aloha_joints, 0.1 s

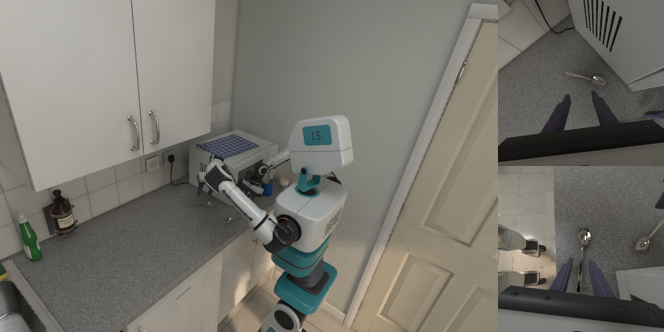R joints 115 39 -126 112 -70 41 -18, 446 -80 50, 10 41 -91, 97 -23 0, 40. L joints 121 9 -128 77 -68 52 29, 617 41 135, 39 -10 -91, -47 -88 -11, 52. Torso joints 395. Camera -302 992 1031, 50 -73 -47, -79 -60 10
[2.115, 0.166, -2.226, 1.348, -1.195, 0.915, 0.512, 0.41, 2.012, 0.682, -2.203, 1.950, -1.221, 0.717, -0.313, 0.31, 0.395]

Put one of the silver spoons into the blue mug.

[2.016, 0.046, -2.215, 1.141, -1.228, 0.967, 0.729, 0.41, 2.014, 0.683, -2.202, 1.951, -1.219, 0.719, -0.314, 0.31, 0.394]
